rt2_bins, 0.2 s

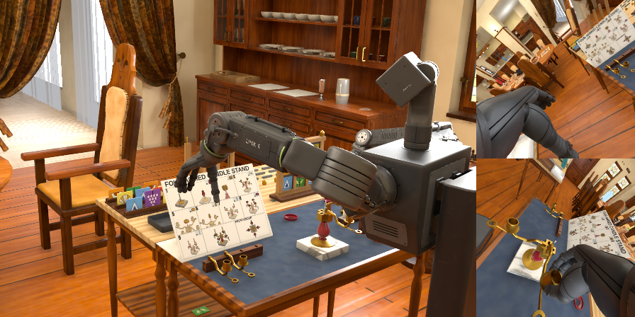R 519 -445 224, -5 -13 -99, 46 88 -14, 19, tips 12 23 104, 20 55 105, 5 55 105, -8 36 47, -18 35 43. L 341 454 475, 0 0 -100, -100 0 0, 81, tips 13 10 103, 18 -89 104, 3 -90 105, -11 -90 102, -24 -88 86. Base. Camera -557 1264 918, 67 -69 -28, -71 -70 3

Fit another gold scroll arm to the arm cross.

0 132 126 122 140 132 127 241 128 128 128 128 128 128 128 128 128 128 128 128 128 128 128 128 128 128 128 128 128 0 128 128 128 128 128 128 128 128 128 128 128 128 128 128 128 128 128 128
